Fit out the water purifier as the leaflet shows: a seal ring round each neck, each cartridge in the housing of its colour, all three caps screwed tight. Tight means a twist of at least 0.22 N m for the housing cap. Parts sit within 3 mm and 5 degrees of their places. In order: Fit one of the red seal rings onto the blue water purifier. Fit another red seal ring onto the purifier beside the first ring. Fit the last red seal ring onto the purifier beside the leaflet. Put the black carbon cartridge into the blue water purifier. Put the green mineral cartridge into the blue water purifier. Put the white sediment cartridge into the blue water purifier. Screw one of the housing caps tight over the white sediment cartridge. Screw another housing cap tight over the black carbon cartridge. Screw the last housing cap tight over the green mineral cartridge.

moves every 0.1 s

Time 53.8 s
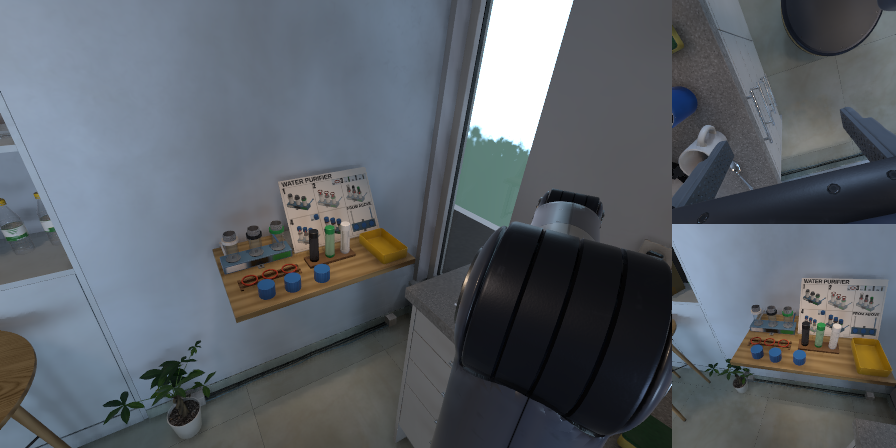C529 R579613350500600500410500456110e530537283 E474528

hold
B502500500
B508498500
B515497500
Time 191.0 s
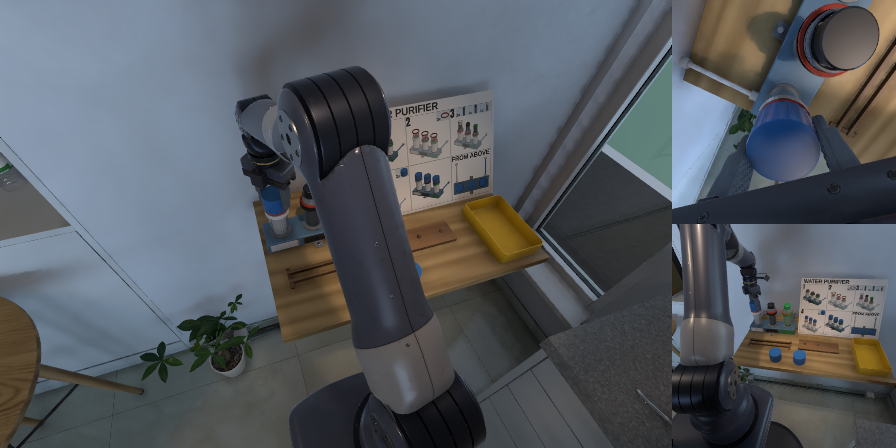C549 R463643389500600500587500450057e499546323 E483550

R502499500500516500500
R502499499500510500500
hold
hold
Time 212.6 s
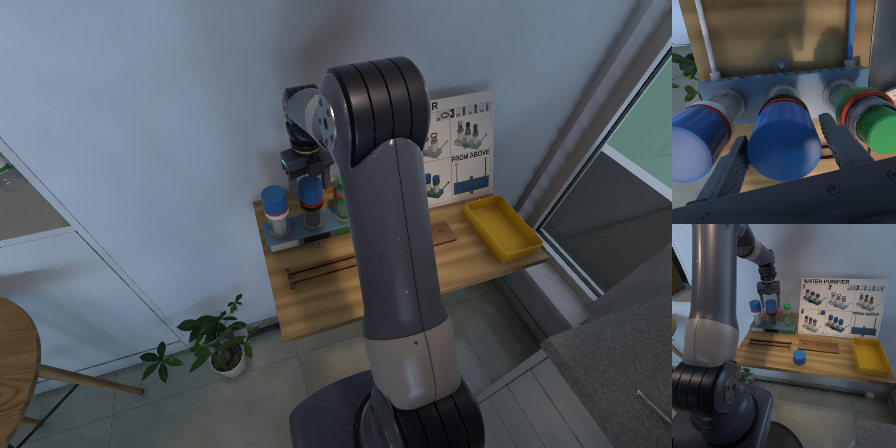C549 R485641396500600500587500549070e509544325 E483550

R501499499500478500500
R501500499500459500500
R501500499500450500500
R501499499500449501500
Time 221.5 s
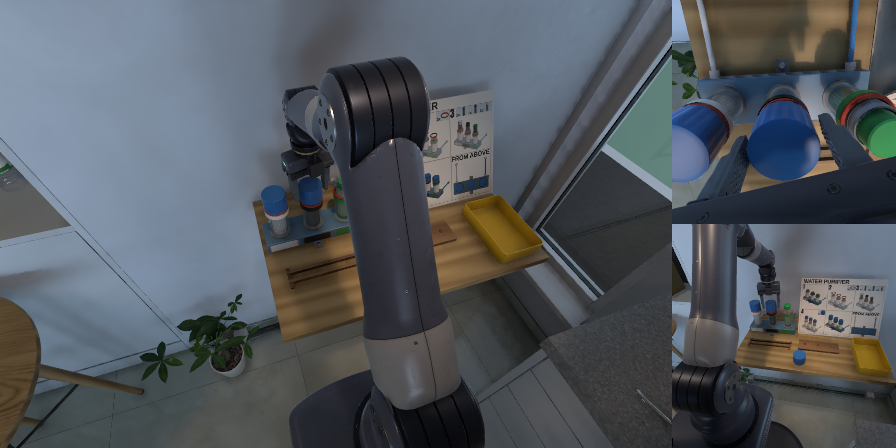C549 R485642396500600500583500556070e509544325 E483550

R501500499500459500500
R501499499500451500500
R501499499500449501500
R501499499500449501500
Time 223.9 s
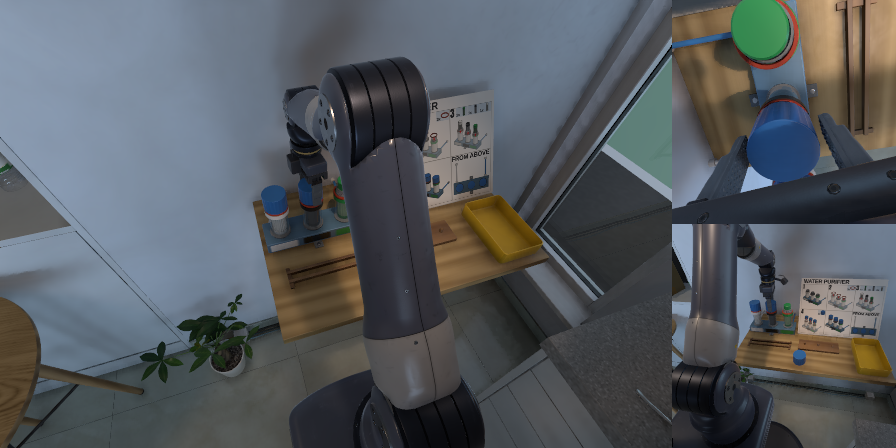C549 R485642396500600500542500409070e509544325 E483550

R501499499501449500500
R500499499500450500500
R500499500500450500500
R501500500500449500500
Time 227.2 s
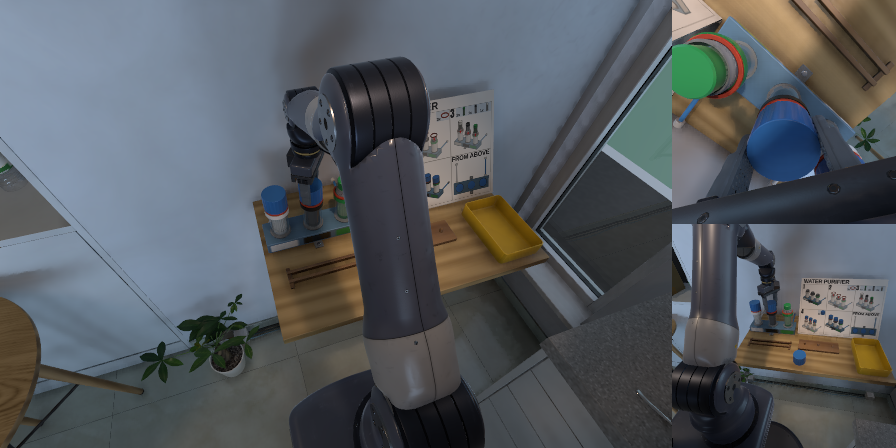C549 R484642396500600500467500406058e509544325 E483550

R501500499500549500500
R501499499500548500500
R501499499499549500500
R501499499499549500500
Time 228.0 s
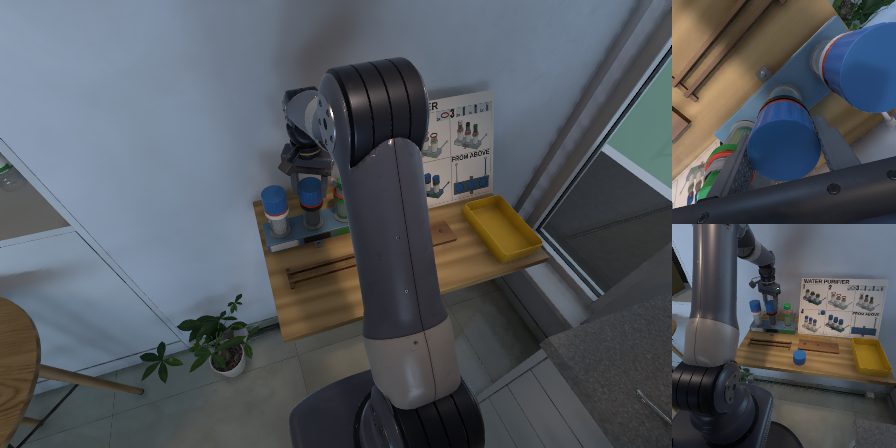C549 R485642396500600500403500525058e509544325 E483550

R501499498500549500500
R501499498500549500500
R501499498500549500500
R501499498500548500500
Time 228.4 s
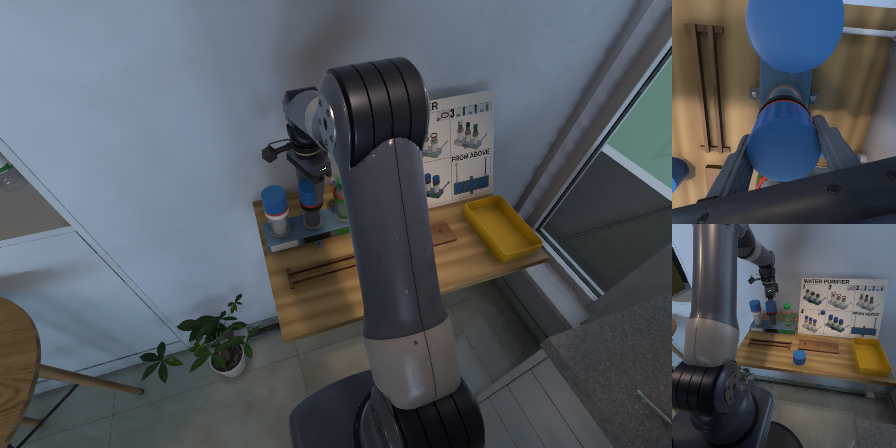C549 R485642396500600500445500583058e509544325 E483550

R501498499500548500500
R501498499500549500500
R501498499500548500500
R500498499500548500500
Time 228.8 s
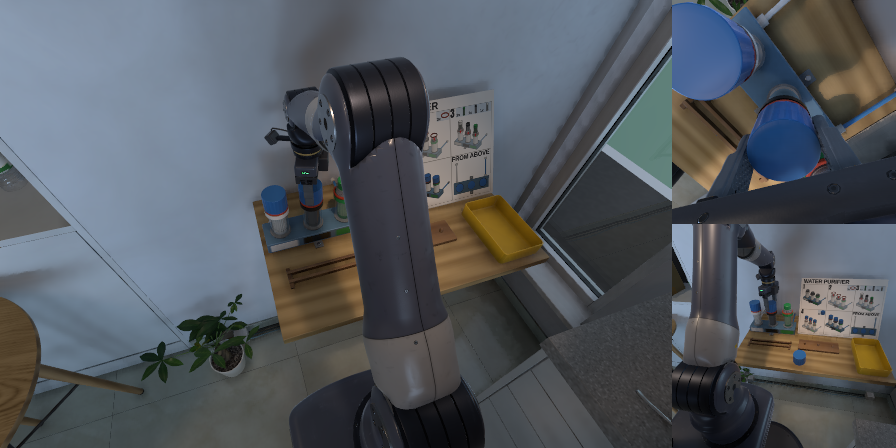C549 R485642396500600500515500599058e509544325 E483550

R500498499500549500500
R500498499500549500500
R500498499500543500500
R500498499500531500500
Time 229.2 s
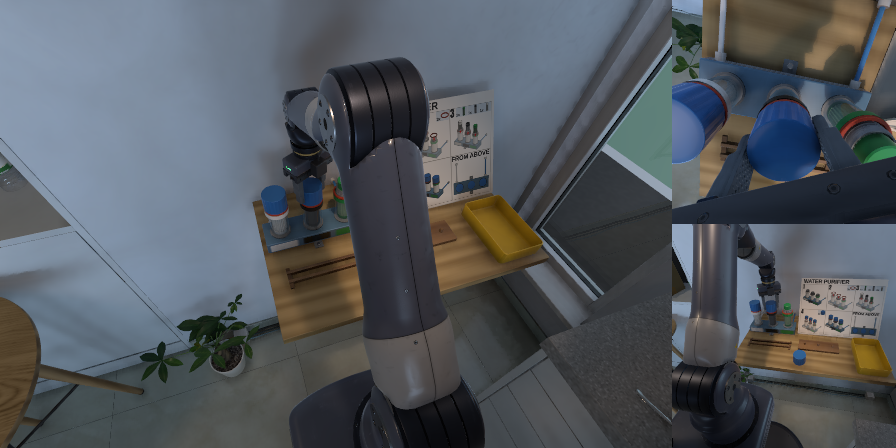C549 R485643396500600500570500572058e509544325 E483550

R500498499500522500500
R500499499500517500500
R501499499500511500500
hold
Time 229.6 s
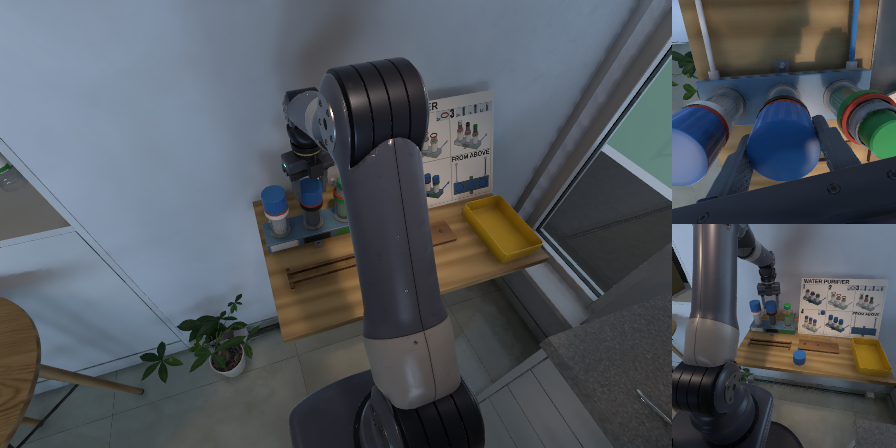C549 R485643396500600500587500550058e509544325 E483550

R501499499500501500500
hold
hold
R500499499500500500515
R500499499500500500512
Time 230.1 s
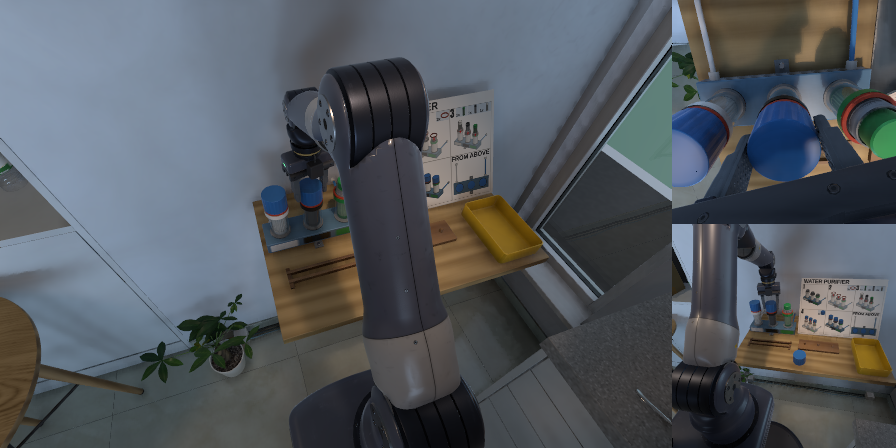C549 R485642396500600500587500550065e509544325 E483550

hold
hold
R501500499500488500500
R501500499500468500500
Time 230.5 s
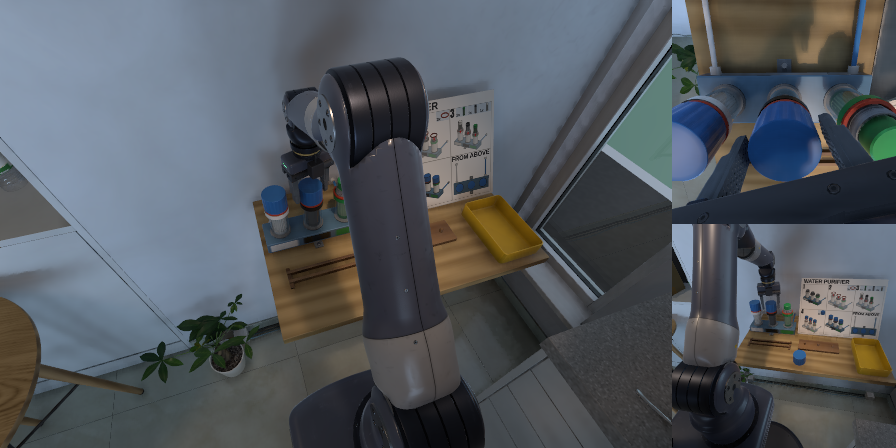C549 R485643396500600500579500562070e509544325 E483550

R501499499500454500500
R501499500500450500500
R501499500500450501500
R501500499500449501500
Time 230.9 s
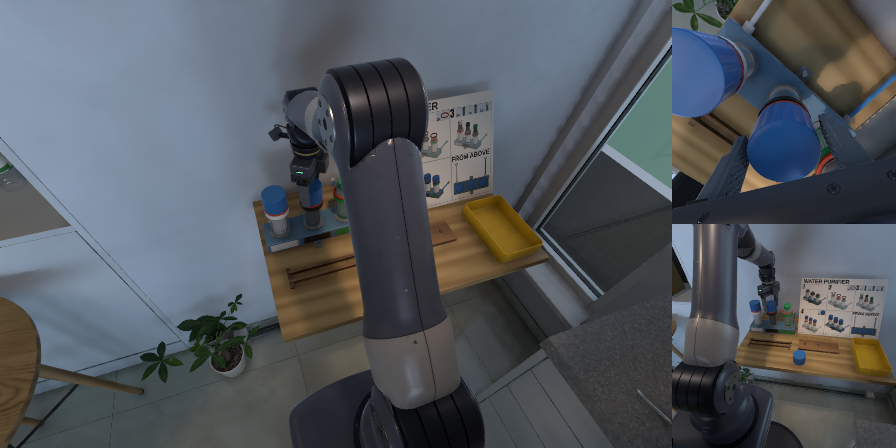C549 R485643396500600499515501599070e509545326 E483550

R501499499501449500500
R501499499501450500500
R501499499500449500500
R501499499500450500500
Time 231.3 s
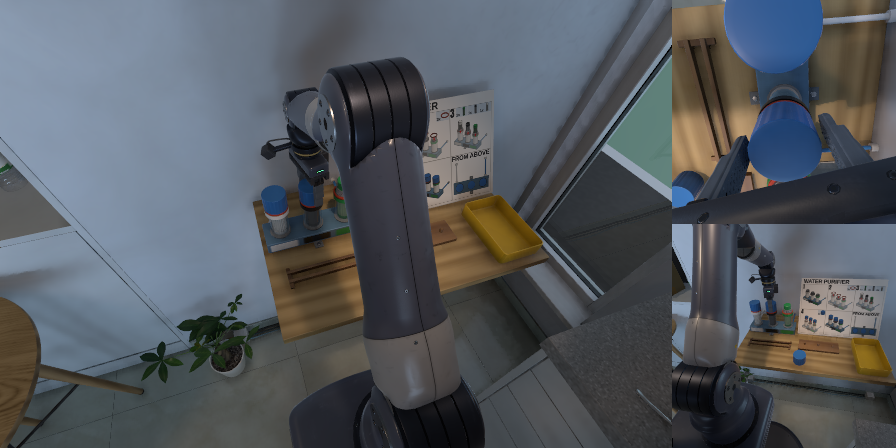C549 R485643396500600500442500581070e509544325 E483550

R501499499500449500500
R501499499500450500500
R501499500500450500500
R500499500500449500500
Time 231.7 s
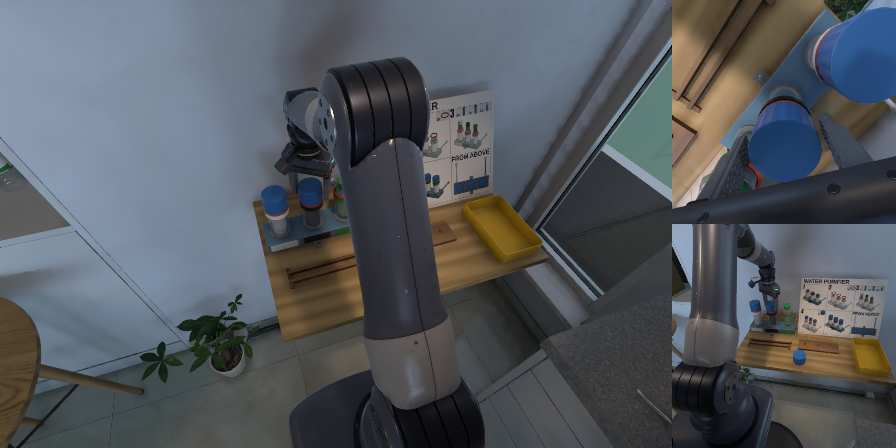C549 R485642396500600500402500518070e509544325 E483550

R500499499500461500500
R501500499500481500500
R501500499
hold
hold
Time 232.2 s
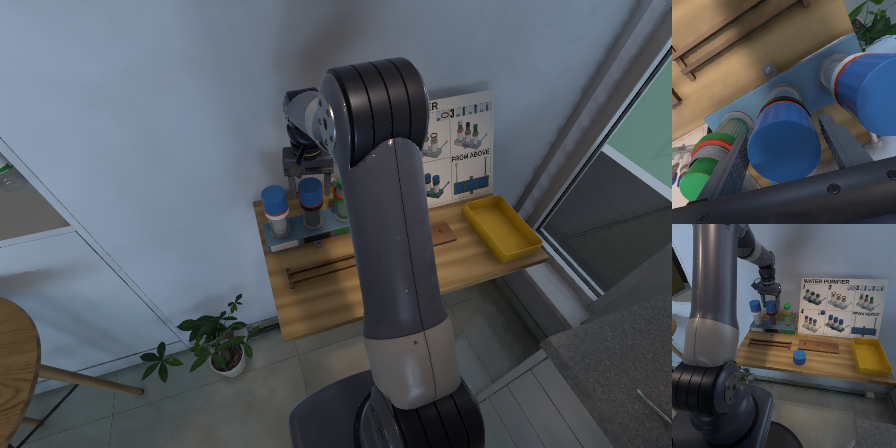C549 R485643396500600500400500491070e509544325 E483550

hold
R501499500500500500496
hold
R501499500500501500496
hold
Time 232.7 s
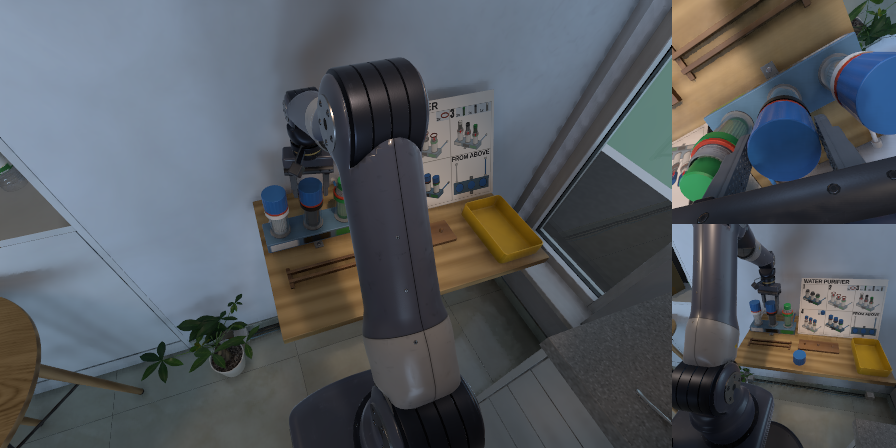C549 R485643397500600500400500492062e509545326 E483550

R500499499500500500496
hold
R501499499500500500496
hold
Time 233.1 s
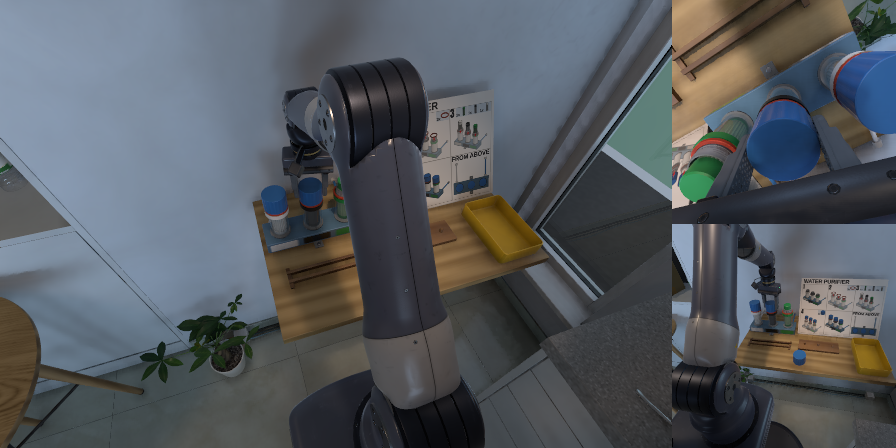C549 R485643397500600500400500492058e509545326 E483550

R501499499500501500500
R501500499500508500500
R501500499500516500500
R501500499500522500500
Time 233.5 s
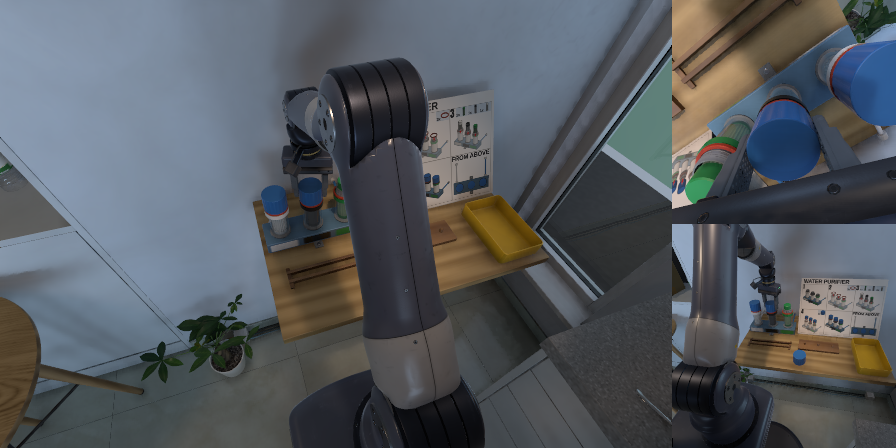C549 R485643397500600500400500504058e509545326 E483550

R501500499500526500500
R501500499500530500500
R500500499500532500500
R500500499500531500500
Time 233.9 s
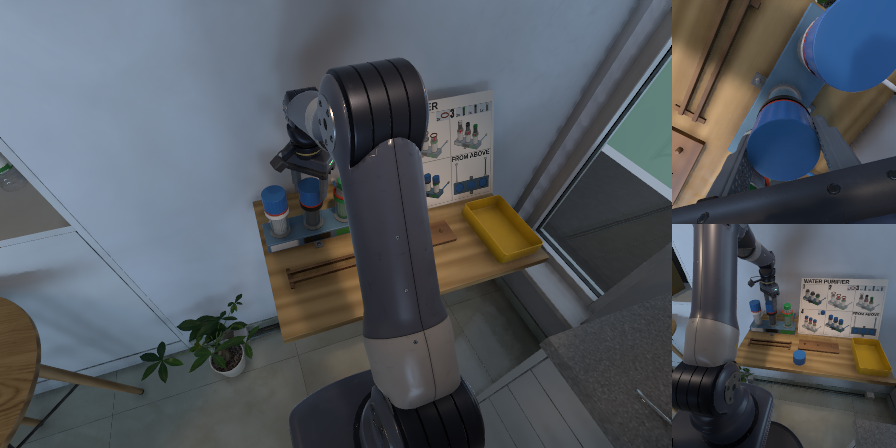C549 R485643397500600500412500547058e509545326 E483550

R500500499500528500500
R500500499500526500500
R500499499500525500500
R500499499500522500500
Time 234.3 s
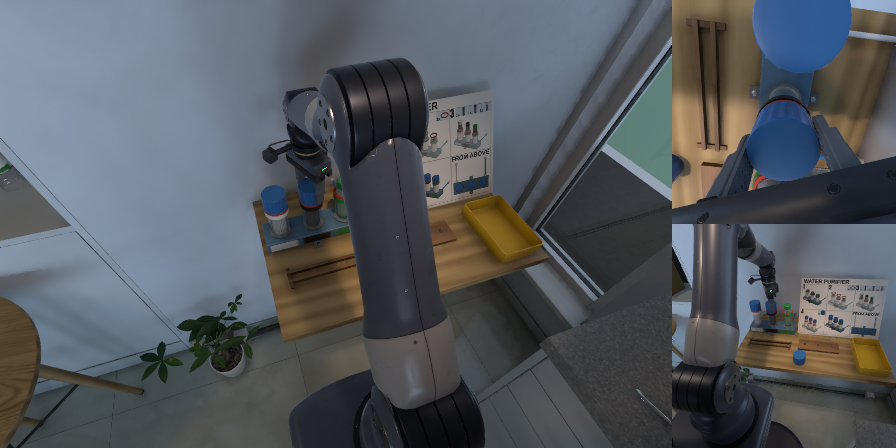C549 R485643397500600500434500575058e509545326 E483550

R500499499500518500500
R500499499500516500500
R500499499500515500500
R500499499500513500500
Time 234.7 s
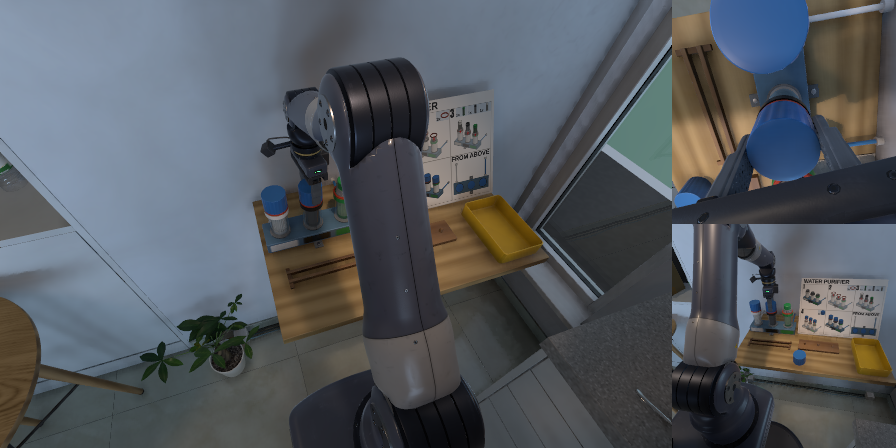C549 R485643397500600500460500592058e509545326 E483550

R500499499500510500500
R500499499500506500500
hold
hold
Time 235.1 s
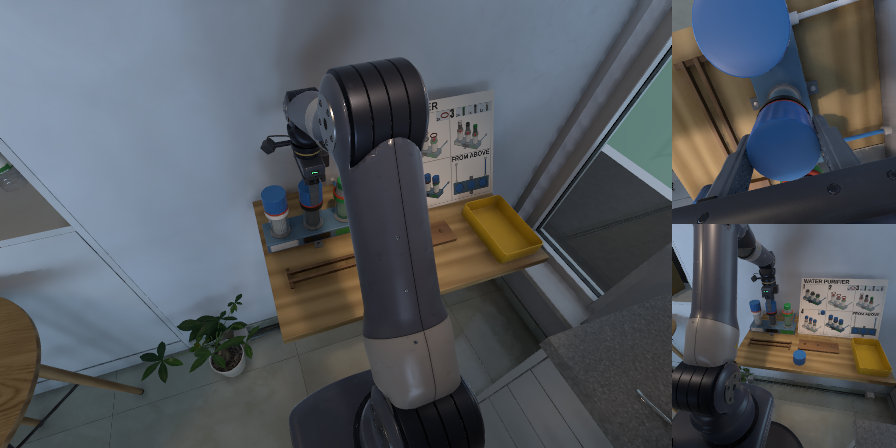C549 R485643396500600500469500595058e509544325 E483550

R500499499500505500500
R500500499500509500500
R500500499500511500500
R500500500500511500500
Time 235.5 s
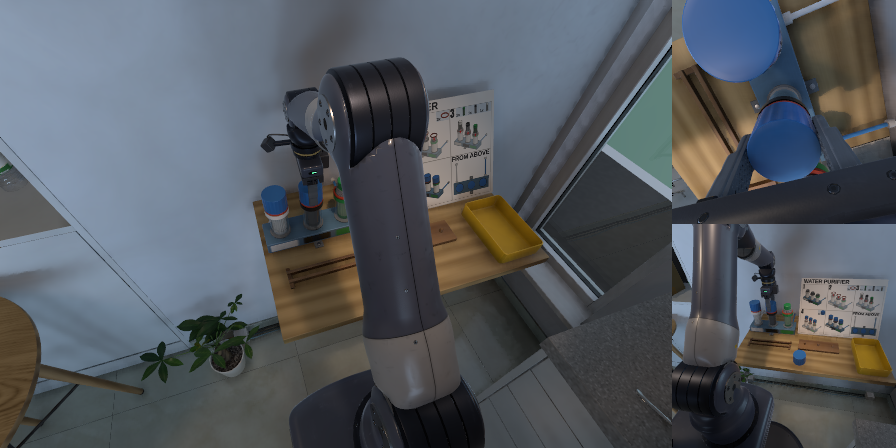C549 R485643396500600500478500598058e509544326 E483550

R501499500500512500500
R501499499500512500500
hold
R501499499500503500500
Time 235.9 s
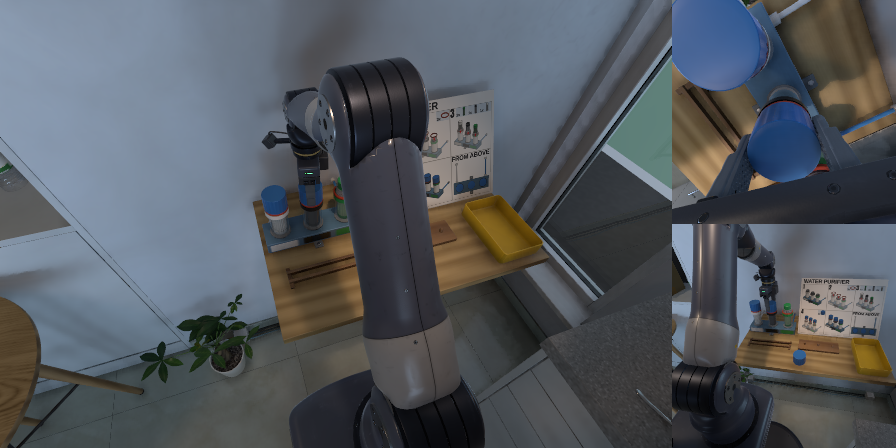C549 R485643396500600500491500600058e509544325 E483550

R501500499500502500506
hold
hold
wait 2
R501499499500505500500
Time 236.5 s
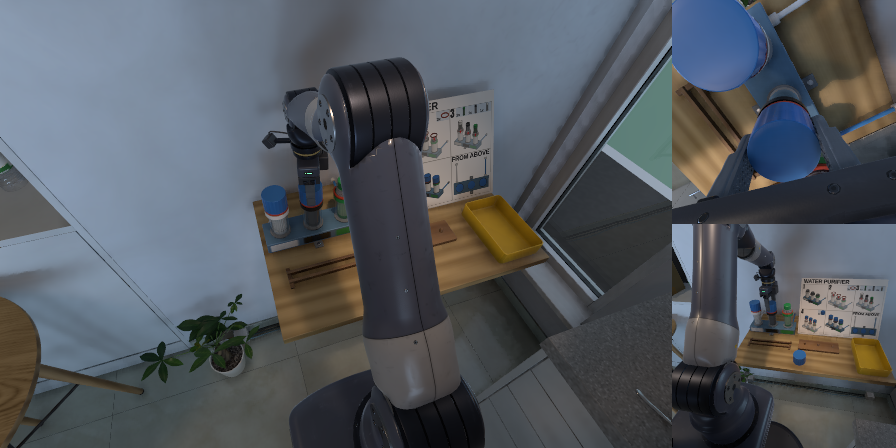C549 R485643396500600500492500600057e509544325 E483550

R501499499500510500500
R501499499500512500500
R501500499500512500500
R501500499500512500500
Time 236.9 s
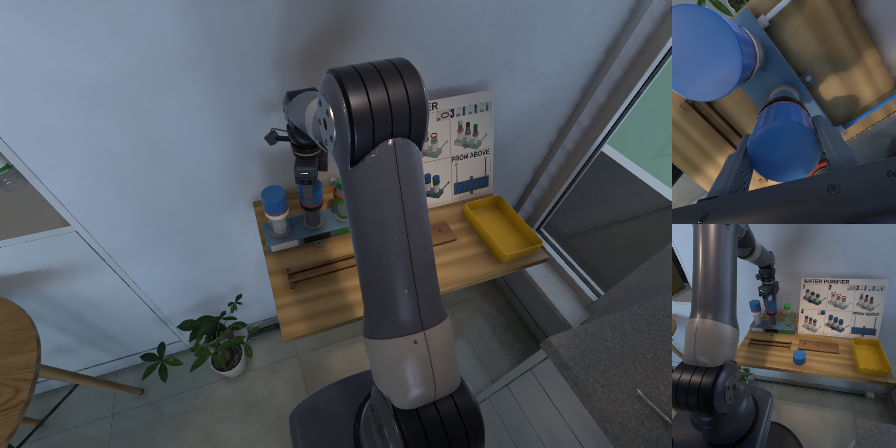C549 R485643396500600500507500600057e509544325 E483550

R501500499500511500500
R501499499500508500500
hold
hold
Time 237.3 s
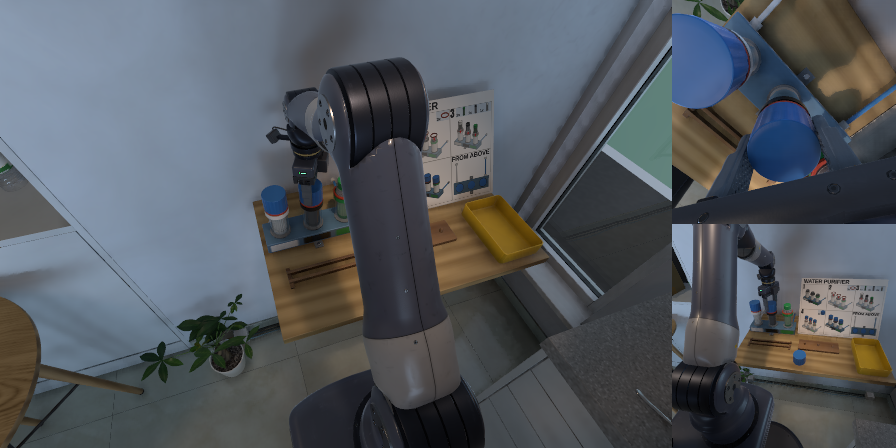C549 R485643396500600500515500599058e509544325 E483550

R501499499500502500517
hold
hold
hold
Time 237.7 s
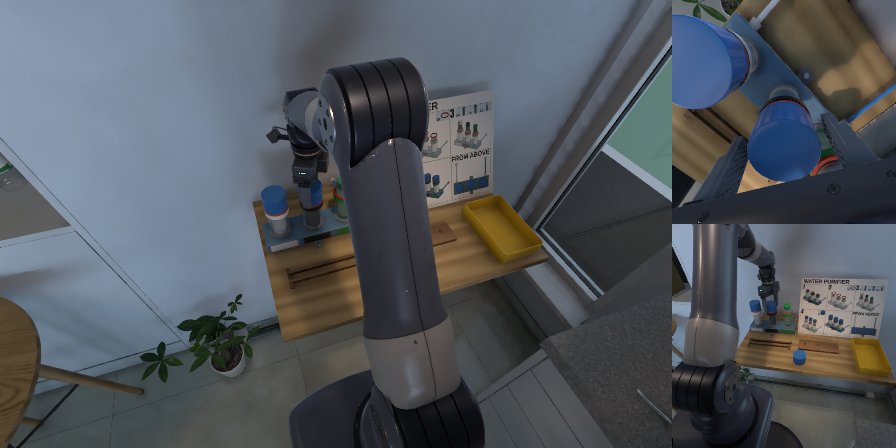C549 R485643396500600500516500599075e509544325 E483550

hold
hold
R500495500
R500489500
R501482499
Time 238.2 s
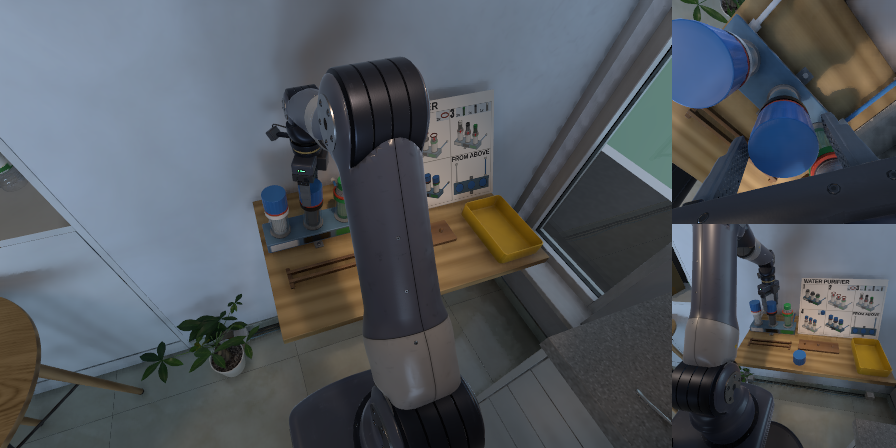C549 R484641397500600500516500599075e509544325 E483550

R501477499
R501473500500495500500
R502473499500490500500
R507473496500486500500
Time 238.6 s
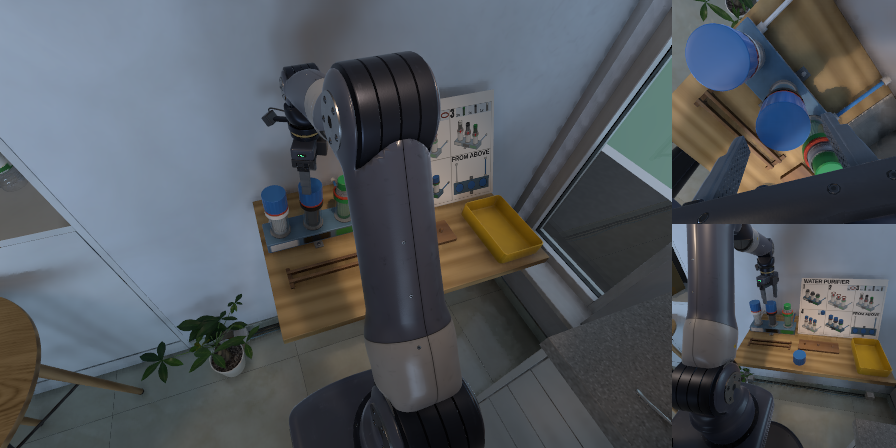C549 R485630397500600500509500600075e510541321 E483550

R512475492500483500500
R517482487500481500500
R522490484500481500500
R524497484500481500500
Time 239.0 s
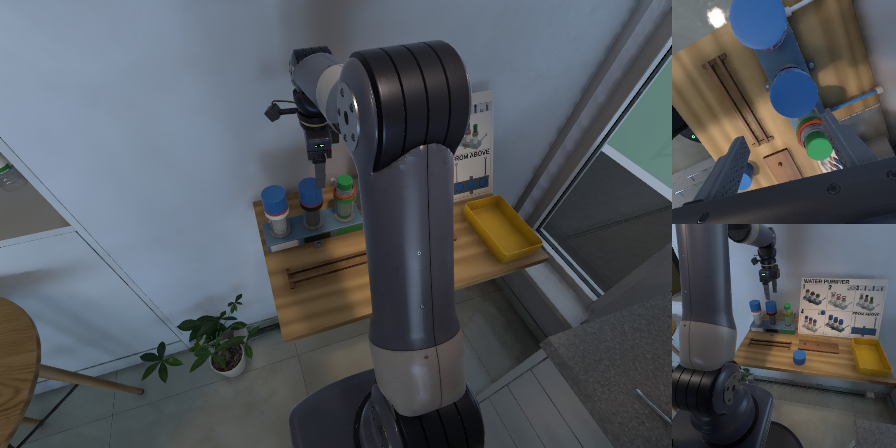C549 R490622393500600500485500599075e514536315 E483550

R525501484500481500500
R524504484500482500500
R524505484500481500500
R524505484500481500500
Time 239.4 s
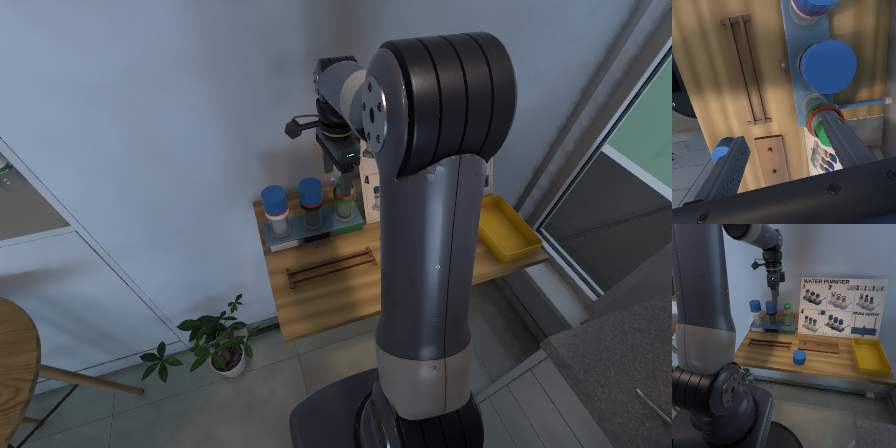C549 R502624385499600500454500589075e519532308 E483550

R524504484500481500500
R523504484500481499500
R524505484500481499500
R524505484499482500500
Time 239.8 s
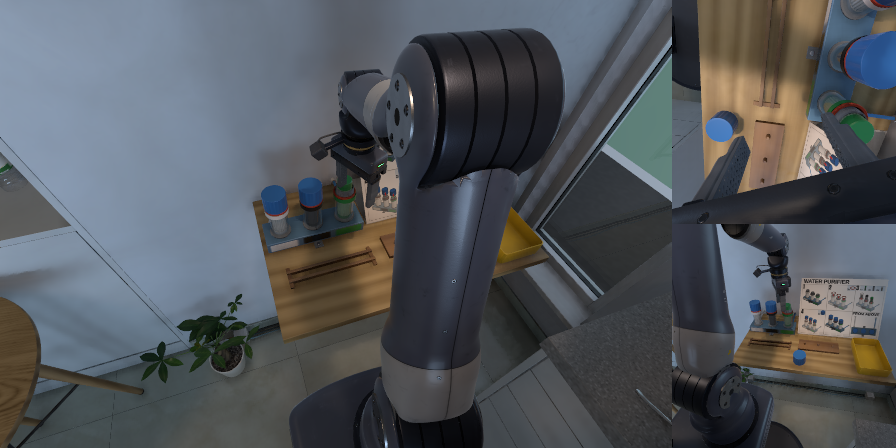C549 R512626378500600500430500571075e523530303 E483550

R524505484499482500500
R524505484500481500500
R523505484500481500500
R523505484500481499500
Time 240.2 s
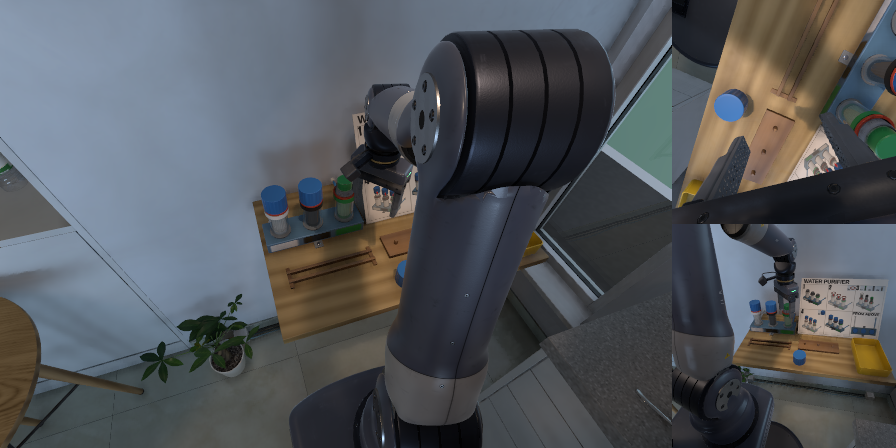C549 R522628371499600500413500549075e526528298 E483550

R524505484500481499500
R524505484500481500500
R524506484500481500500
R523508485500481500500
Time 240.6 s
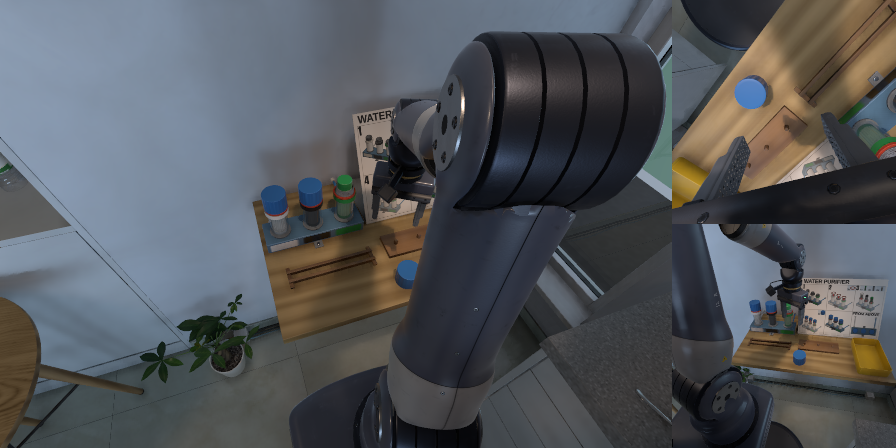C549 R533631364500600500402500521075e528527293 E483550

R522511486500481500500
R520514488500481499500
R518518489500481499500
R513522491500482500500
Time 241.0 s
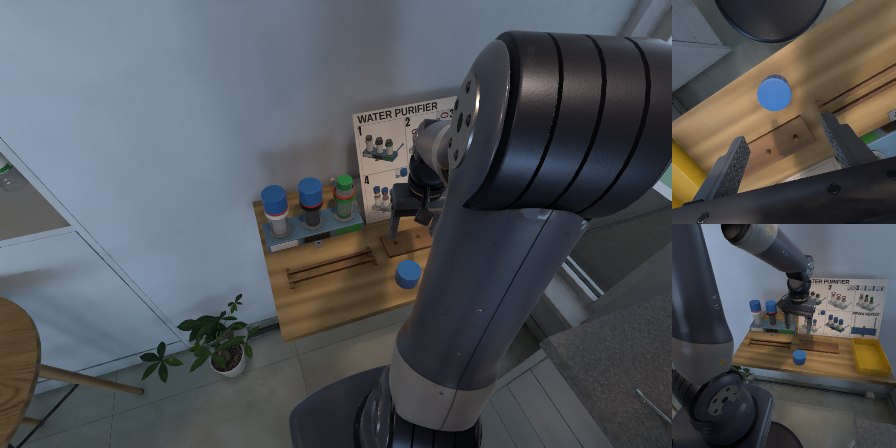C549 R541637359500600500400500492075e530527293 E483550

R509525493500482500500
R506527496500481500500
R503527498500481500500
R501527499500481499500
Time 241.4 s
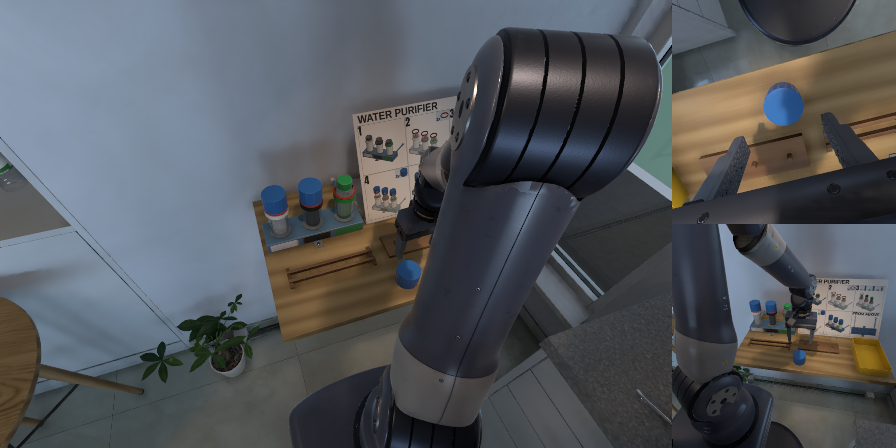C549 R544648357499600500406499467075e533529300 E483550

R500528499500481499500
R500528499500481500500
R501528500501483500500
R501528500501490500500
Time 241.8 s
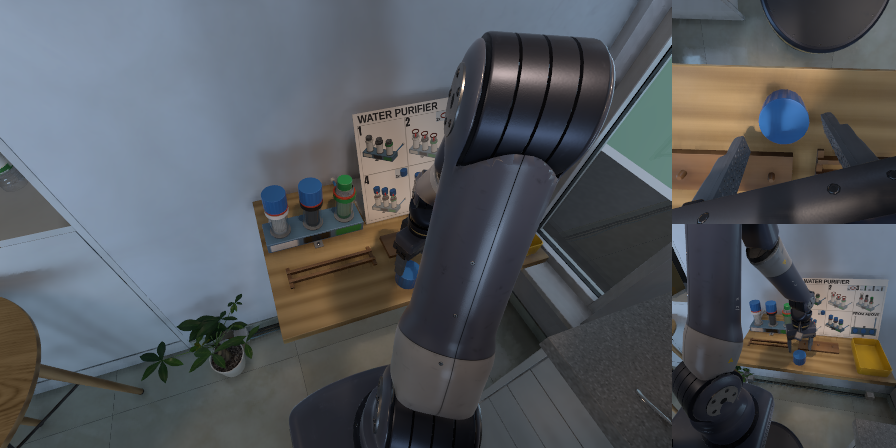C549 R544662357500600500421500439075e535533310 E483550

R500527500
R499524500
R499520500
R500514499
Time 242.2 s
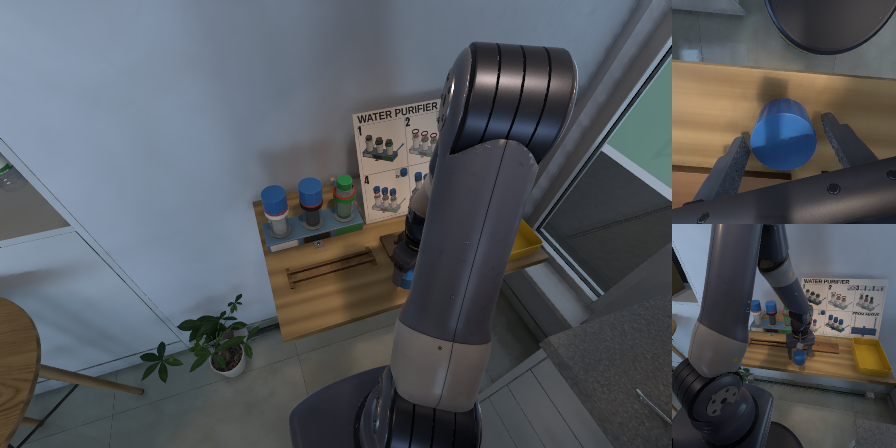C549 R544672357500600500422500437075e537539319 E483550

R501509499
R500505499
hold
hold
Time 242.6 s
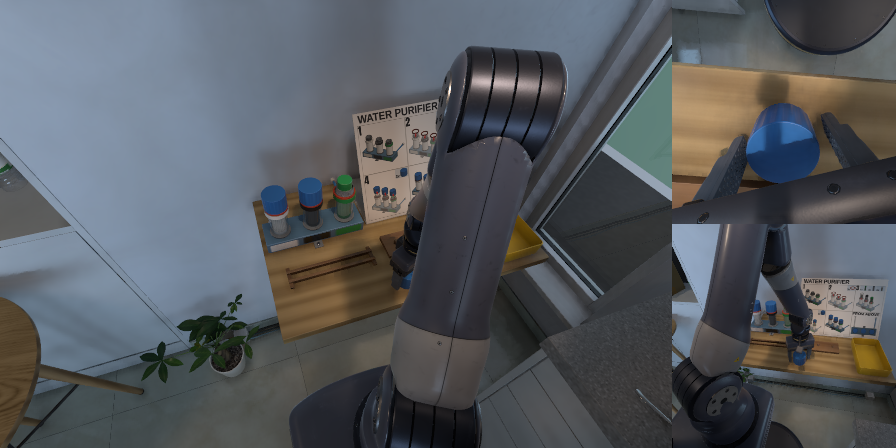C549 R544675356500600500422500437075e537540322 E483550

hold
hold
hold
R500500501
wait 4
R500499500500500500496
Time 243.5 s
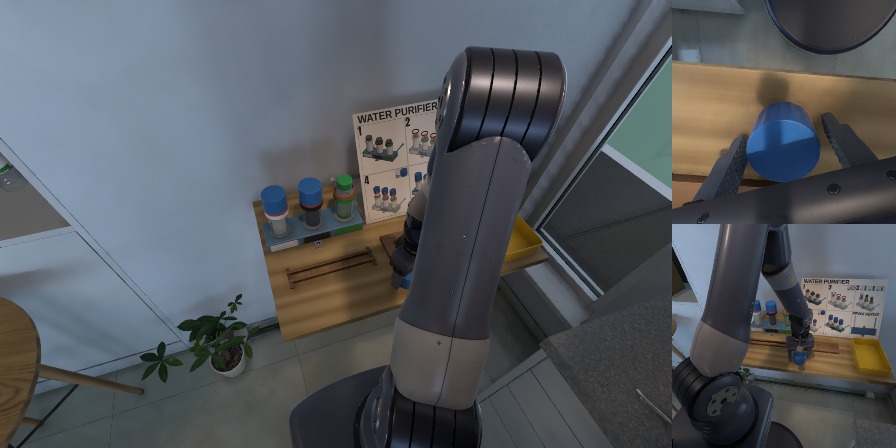C549 R544676357500600500422500437075e537540322 E483550

hold
hold
R500500499500500500496
hold
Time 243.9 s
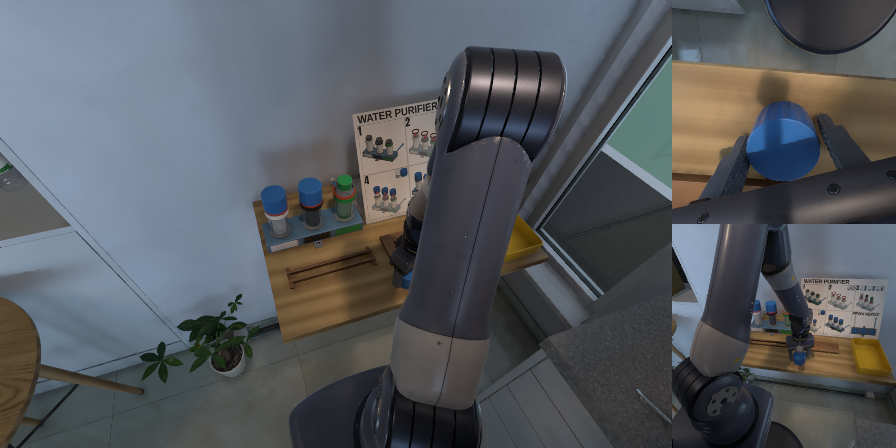C549 R544675357500600500422500437067e537540322 E483550

R500500500500500500496
hold
R500500500500500500496
hold
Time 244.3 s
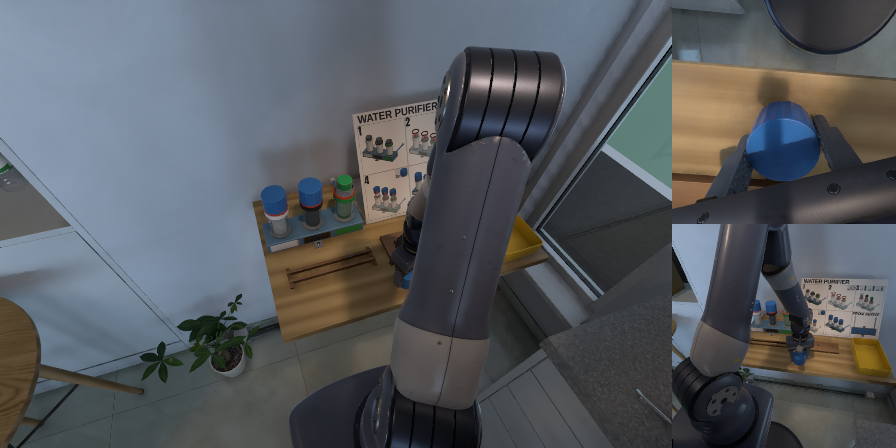C549 R544676357500600500422500437059e537540322 E483550

R501499499500500500496
hold
hold
R500500500500500500496
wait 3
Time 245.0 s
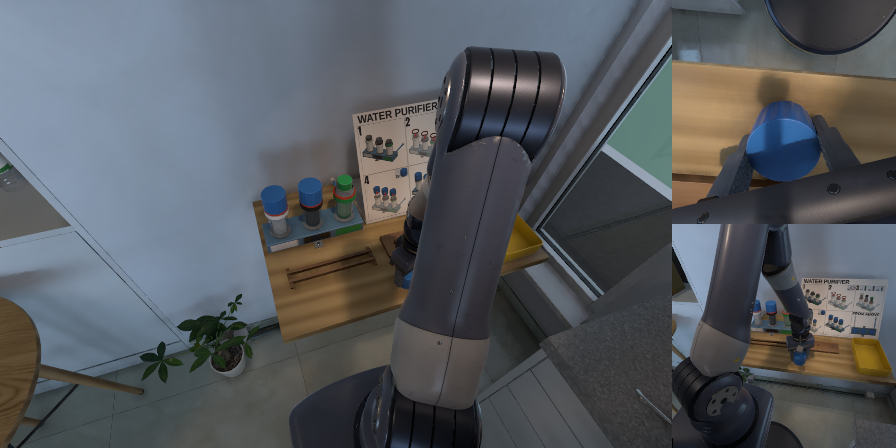C549 R544676357500600500422500437057e537540322 E483550

R500495499
R500489499500499500500
R500483499500495500500
R500478500500490500500
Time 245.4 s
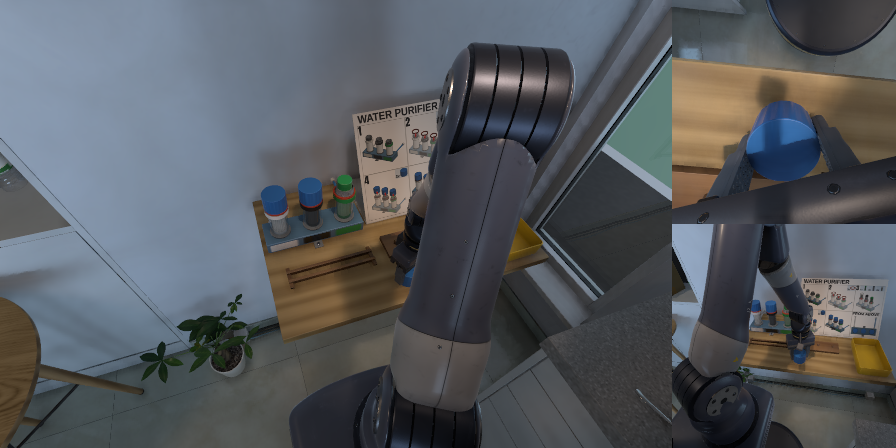C549 R544671357500600500424500435057e536538318 E483550

R500474499500486500500
R500472499500483500500
R500471500500481500500
R500471500500481500500
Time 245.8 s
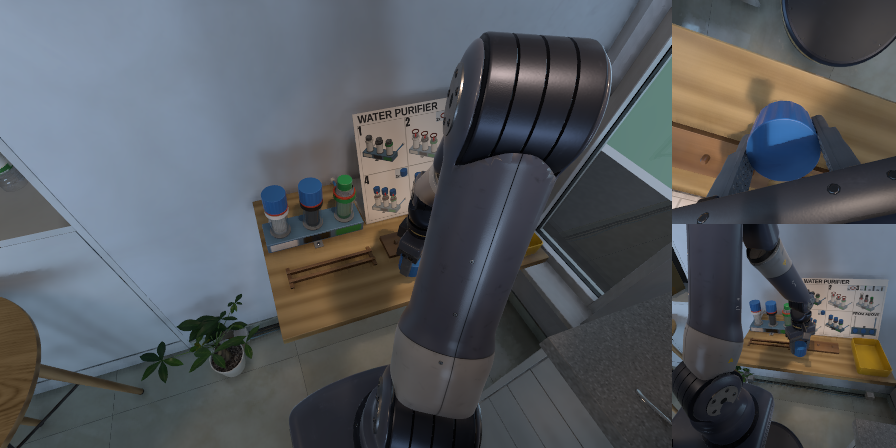C549 R544659357500600500443500418057e534532308 E483550

R500471499500482500500
R500471499500482500500
R501471500499482500500
R501472500499482500500
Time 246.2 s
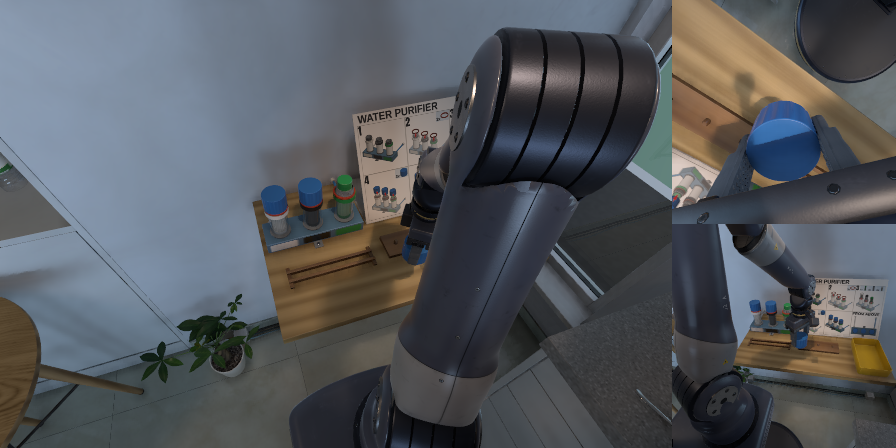C549 R544648357500600501465501406057e532528298 E483550

R500472501500482500500
R499471501500481500500
R497472502500481500500
R495473504500482500500
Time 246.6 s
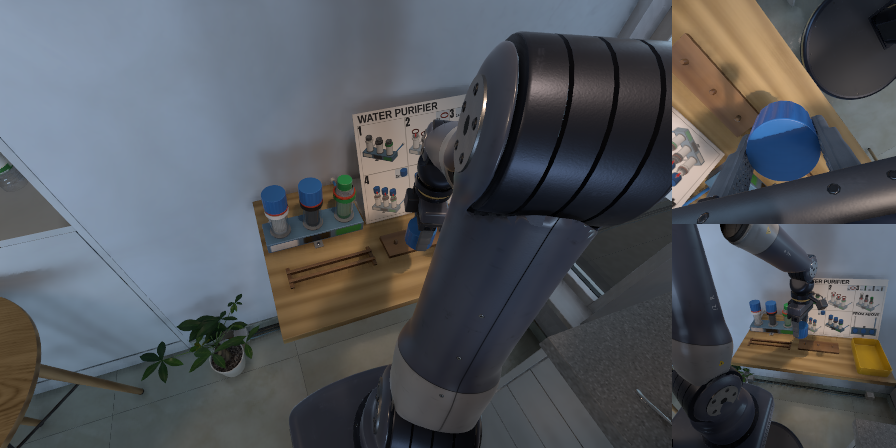C549 R544635357500600500493500400057e530526290 E483550

R493475508500482500500
R490476512500481501500
R487482516500482501500
R485486519500482500500
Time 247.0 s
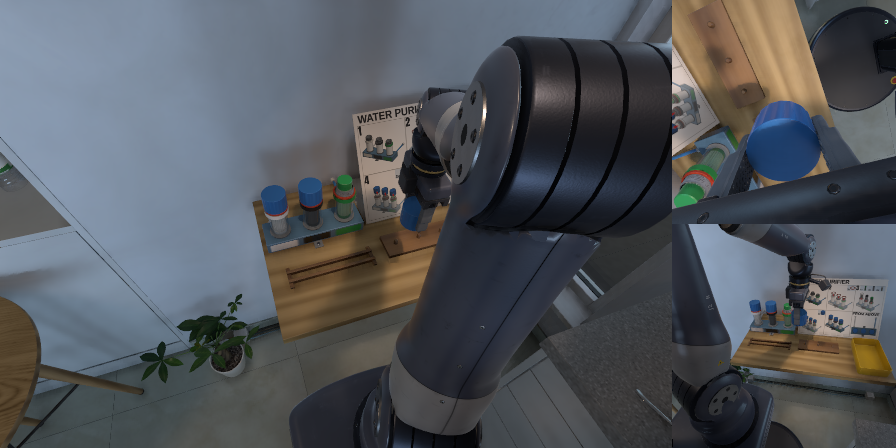C549 R539624363500600500524500403057e529526289 E483550

R484491520500482500500
R483494520500482500500
R482496522500481500500
R482497522500481500500
